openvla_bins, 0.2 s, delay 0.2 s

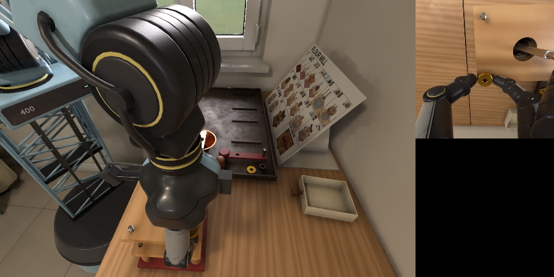R -31 153 344, 3 75 66, 13 -66 74, 30, tips 0 -28 176, 30 125 157, 0 26 178, -30 119 162. Camera 1364, -3 -75 -66

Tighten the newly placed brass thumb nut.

128 128 128 128 128 128 19 128 130 127 128 124 131 128 118 125 128 125 131
